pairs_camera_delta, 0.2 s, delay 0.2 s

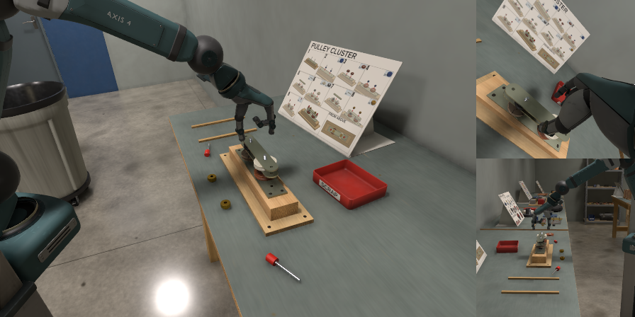R 47 -64 775, 6 86 51, 94 -23 26, 42, tips 15 8 125, 15 87 126, 6 43 77. Base. Camera 505, -7 -86 -51

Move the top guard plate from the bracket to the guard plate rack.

position x=+0 y=+0 z=+0 grip=+54 thumb thumb_x=+0 thumb_y=-20 thumb_z=-2 index index_x=+6 index_y=+19 index_z=-2 middle middle_x=-2 middle_y=+59 middle_z=+49 | base forward=+0 left=+0 turn_left=+0.0
